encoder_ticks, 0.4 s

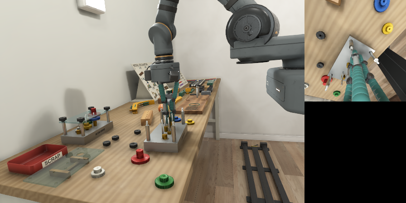R joints -20 38 27 133 -6 24 -10, 468 -34 858, 0 0 -100, -24 -97 0, 11. Torso joints 742. Base. Camera 268 638 1062, 35 -92 -19, -94 -34 -8
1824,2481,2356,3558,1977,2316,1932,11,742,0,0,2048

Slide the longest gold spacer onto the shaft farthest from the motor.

1824,2481,2356,3558,1977,2316,1932,26,742,0,0,2048
